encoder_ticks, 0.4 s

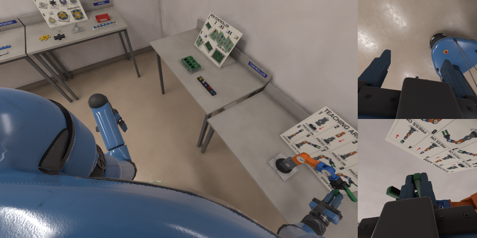R joints 69 17 33 135 -62 -13, 400 -658 905, 86 -48 18, 45 53 -72, 14. L joints 46 6 109 0 -115 -46, 345 488 955, 0 0 -100, 0 -100 0, 94. Torso joints 770. Base. Camera 94 23 1681, 49 18 -85, 34 -94 0
2832,2237,2427,3587,1338,1895,14,2570,2120,3283,2048,741,1526,94,770,0,0,2048

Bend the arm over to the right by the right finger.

2825,2234,2433,3594,1346,1914,0,2571,2121,3281,2048,742,1525,94,770,0,0,2048
